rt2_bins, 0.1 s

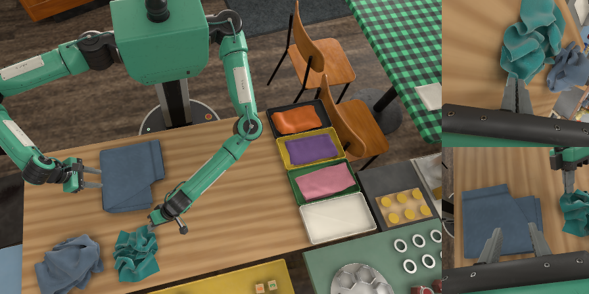R 501 -343 240, 0 57 -82, 100 -1 0, 42. L 684 -209 64, 17 -65 -74, 19 -71 67, 2. Base. Camera 933 -31 1293, -39 13 -91, 25 97 3

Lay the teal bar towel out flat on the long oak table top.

0 128 128 128 128 128 128 157 128 128 136 134 130 128 248 128 128 128
